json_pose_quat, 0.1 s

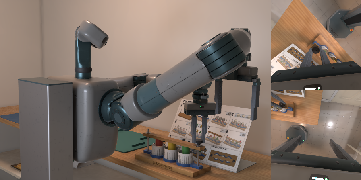R 352 -482 330, 0 0 -100, 0 -100 0, 128. L 513 -213 148, 0 0 -100, -81 59 1, 30. Base. Camera -814 -1181 592, 69 71 -14, 72 -70 1
{"right": {"position": [0.352, -0.482, 0.330], "rotation": [0.001, -1.000, 0.000, 0.001], "gripper": 0.128}, "left": {"position": [0.513, -0.213, 0.148], "rotation": [0.001, 0.455, -0.891, -0.003], "gripper": 0.030}, "base": [0.000, 0.000, 0.000]}

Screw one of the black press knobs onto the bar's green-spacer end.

{"right": {"position": [0.352, -0.483, 0.330], "rotation": [0.000, -1.000, 0.000, 0.000]}, "left": {"position": [0.513, -0.214, 0.148], "rotation": [0.000, 0.204, -0.979, -0.004], "gripper": 0.020}}
